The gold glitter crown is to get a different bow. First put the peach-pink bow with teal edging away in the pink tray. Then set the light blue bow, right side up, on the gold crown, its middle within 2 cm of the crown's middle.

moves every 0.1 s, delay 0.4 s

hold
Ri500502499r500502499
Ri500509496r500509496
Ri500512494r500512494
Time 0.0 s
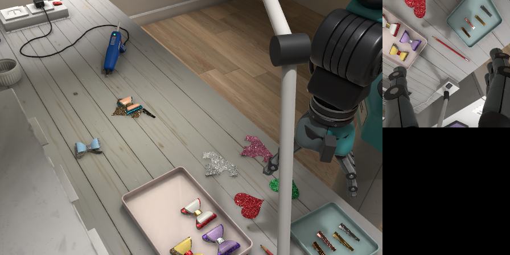C541 R548611349500600500598500480106t500436622i519562623m500562623r481562623

Ri500520488r500520488
hold
Ri500512491r500512491
hold
Ri500503497r500503497
hold
R497503504500507500500t500504500m500496500
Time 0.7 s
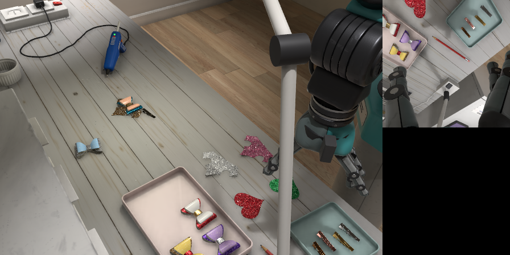C541 R548611349500600500598500480106t500436622i519582612m500562623r481582612

R492507509501518501500t500507500m500493500
R487511515502531502500t500510500m500490500
R484513520502540503500t500511500m500490500
R481514524502546504500t500510499m500489499
R477516528502550504500t500508499m500489499
R475516531501550505500t500506500m500489500
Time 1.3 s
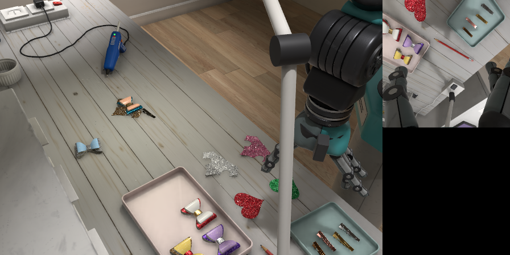C541 R545614352499600502590502456099t500442622i519583611m500556624r481583611

R474515533501551506500t500506500m500489500
R473514533501551507500t500506500m500489500
R472513533500550508500t500508500m500488500
R472512534500550509500t500509500m500488500
R472511534499551509500t500509500m500489500
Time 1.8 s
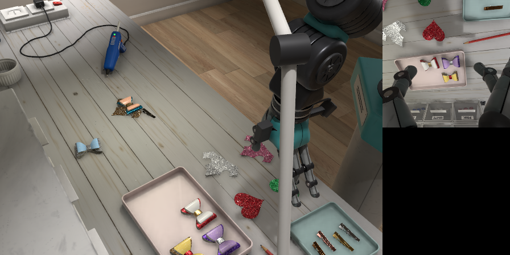C541 R533622367495600507521508403072t500453622i519583611m500540623r481583611

R472511534498551510500t500509500m500495500
R473510534498550511500t500508500m500496500
R473509534498549511500t500507500
R472509535497550512500t500508500m500498500
R471509535496550513500t500505500
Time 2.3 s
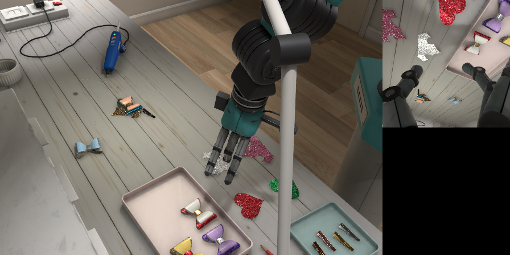C541 R519628383490599513441505419049t500462622i519583611m500525623r481583611

R472509535496549513500t500505500
R472509534495549514500t500506499
R472509534495549515500t500507499i500502498m500490498r500502498
R472509535494549516500t500502500i500503497m500499500r500503497
R472508534494548516500t500504499m500496499
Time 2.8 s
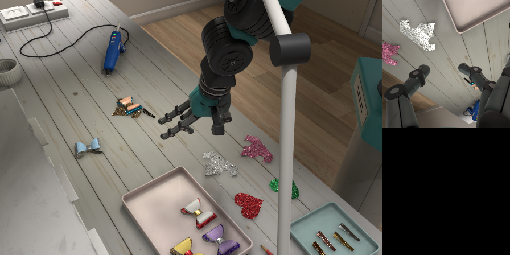C541 R504633402484597520401484498037t500471622i519583611m500523623r481583611

R472508534493548517500t500501500i500502498m500504501r500502498
R472509534493548517500
R472509535492547518500
R472510534491546518500t500499500i500502498r500502498
R473510534490545518500i500502498r500504496
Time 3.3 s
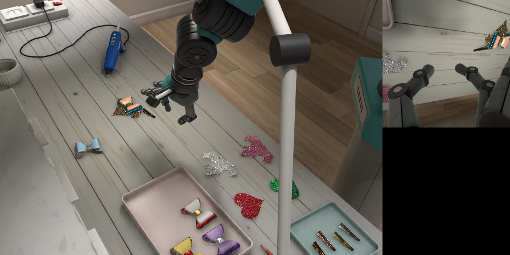C541 R489637420479594527444466575028t500476622i519583611m500519622r481583611

R473511534490543517500i500502498
R474511532491538515500i500502498
R476511529492532512500
R478510527493526510500
R481511524494521508500i500504497
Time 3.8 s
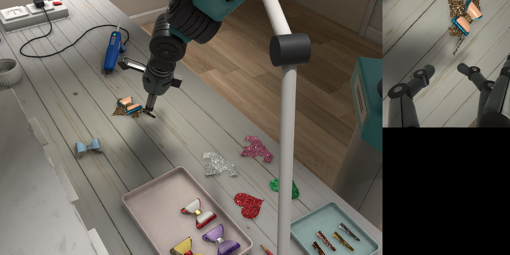C541 R474642438474591531531477592030t500476622i519581613m500522623r481582612

R484511520496514506500
R487510516498507503500
R489509513i500503497
R491508510i500503497
R495506507i500503497
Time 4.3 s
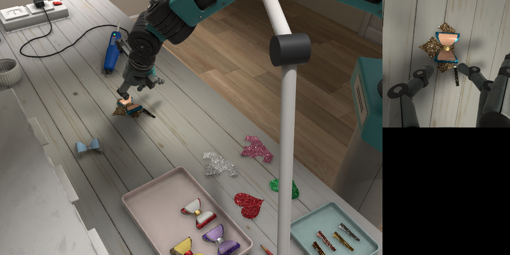C541 R461649453473591532576499565031t500476622i519582613m500522623r481582612

Ri500502498
hold
hold
R501504500500501500500i500502498
R502509500500502500500i500502498
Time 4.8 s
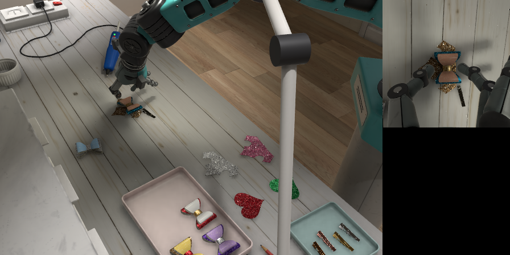C541 R457652458473591532577500564031t500476622i519583612m500522623r481582612

R503512501500502500500i500502498
R502512501500502500500
R502513501
R501512500i500504497
R500509500
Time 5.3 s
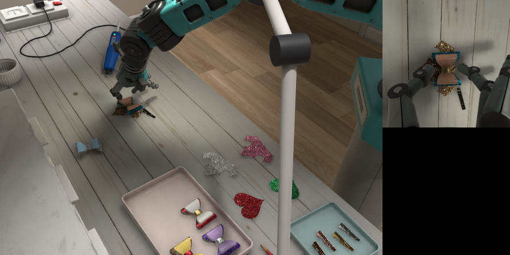C541 R458656458474591533579500562031t500476622i519580614m500522623r481582612

R500507500
Ri500503497
R500501500i500503497
Ri500503497
Ri500502498
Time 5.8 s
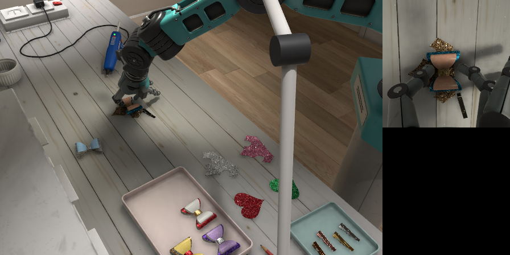C541 R459661458474591533579500561031t500476622i519583611m500522623r481582612

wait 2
Ri500502498
R500501500i500504496
R500503500
R500504500
R500503500
R500500500
hold
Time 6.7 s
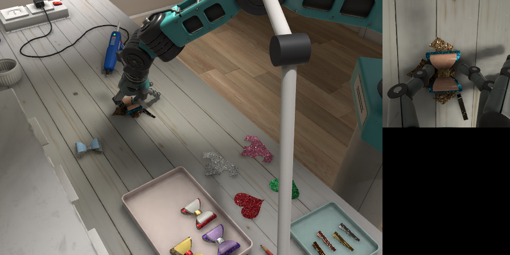C541 R459661458474591533579500561031t500476622i519581613m500522623r481582612

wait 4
R500500500500501500500t500501501m500498500
Rt500504501m500495500
hold
R500501500500501500500t500505500m500495500
Rt500506500m500495500
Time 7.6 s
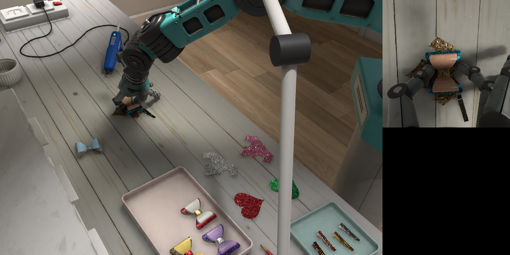C541 R459662458474591533579500561030t500476621i519582612m500522623r481582612

R500502500500501500500t500506500m500495500
Rt500506500m500495500
R501502500500501500500t500506500m500494500
Rt500503499m500497499
Rt500506497i500503497m500491496r500503498
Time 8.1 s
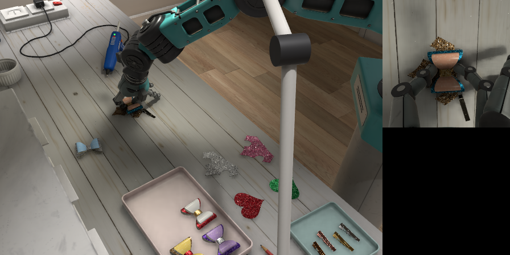C541 R458662458474591533580501560018t500482622i519582612m500514624r481582612

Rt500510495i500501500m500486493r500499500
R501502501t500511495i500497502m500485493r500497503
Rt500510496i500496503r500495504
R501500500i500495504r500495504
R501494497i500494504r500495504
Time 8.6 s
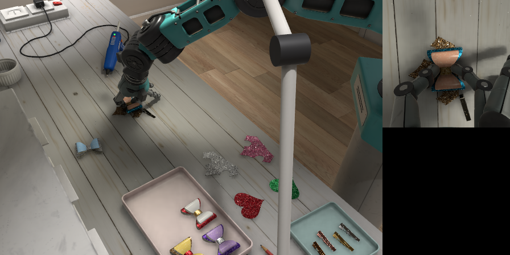C541 R458662458474591534581501559011t500485621i519582612m500511622r481582612

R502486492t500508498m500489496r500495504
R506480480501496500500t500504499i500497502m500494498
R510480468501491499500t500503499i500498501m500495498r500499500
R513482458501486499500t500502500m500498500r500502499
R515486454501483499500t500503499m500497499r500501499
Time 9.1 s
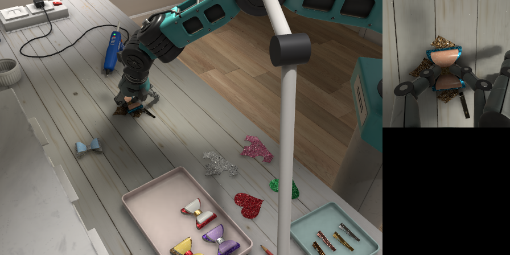C541 R459658456475591534580500560006t500487621i519574618m500508621r481576617

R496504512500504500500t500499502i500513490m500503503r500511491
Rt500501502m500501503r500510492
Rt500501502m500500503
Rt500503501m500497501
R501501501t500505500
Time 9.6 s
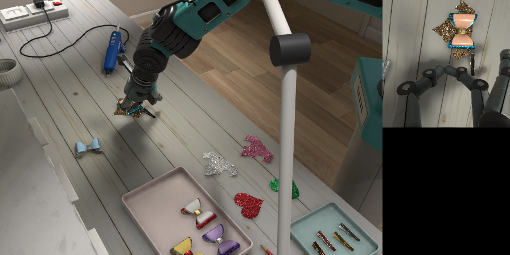C541 R463652444470590532572499570000t500490620i519574617m500504621r481577616

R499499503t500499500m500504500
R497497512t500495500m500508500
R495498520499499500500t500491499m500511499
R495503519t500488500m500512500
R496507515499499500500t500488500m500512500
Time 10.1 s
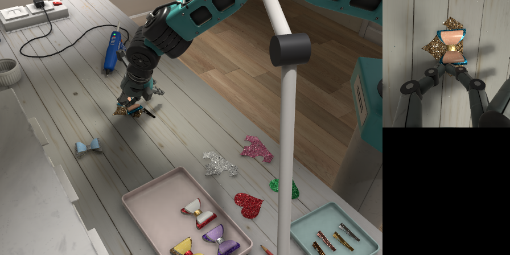C541 R462654449473590533575499566000t500492622i519586609m500505624r481586609

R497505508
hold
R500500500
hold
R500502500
